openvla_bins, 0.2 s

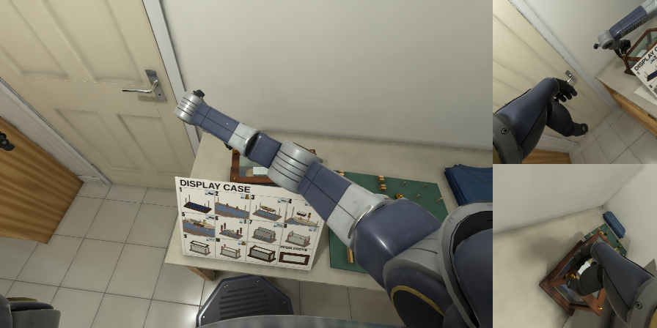R -36 -64 752, 0 55 84, 97 -22 14, 24, tips 15 27 124, 23 66 125, 6 66 125, -10 40 65, -21 39 58. L -457 0 379, 8 38 92, -36 87 -33, 66, tips 15 -6 125, 21 -87 125, 4 -87 125, -12 -88 122, -27 -89 109. Base. Head -9 56. Camera 1576, 0 -55 -83

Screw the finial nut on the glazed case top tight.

127 129 127 128 113 108 64 128 128 128 128 128 128 128 128 128 128 128 128 128 128 129 128 128 128 128 128 128 175 128 128 128 128 128 128 128 128 128 128 128 128 128 128 128 128 128 128 128 128
